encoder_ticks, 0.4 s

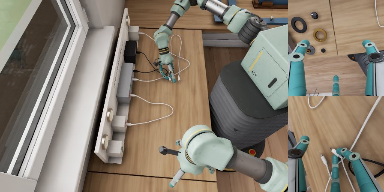R joints 106 68 -137 104 -62 54 -102, 403 -306 729, -3 59 -81, 4 -81 -59, 55, tips 0 -83 146, 10 4 149, -13 5 148. L joints 116 34 -103 76 -111 120 -91, 561 242 991, 0 0 -100, 0 -100 0, 142, tips 0 82 147, 71 -41 147, -71 -41 147. Torso joints 225. Base. Camera 716 338 1690, -11 -50 -86, -96 29 -4
3252,2825,495,3227,1341,2668,888,55,0,-83,146,10,4,149,-13,5,148,3369,2439,877,2909,785,3415,1016,142,0,82,147,71,-41,147,-71,-41,147,225,0,0,2048

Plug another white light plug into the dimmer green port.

3254,2848,538,3242,1297,2712,915,40,0,-83,146,2,3,146,-4,4,145,3371,2438,876,2907,786,3418,1013,142,0,82,147,71,-41,147,-71,-41,147,223,0,0,2048
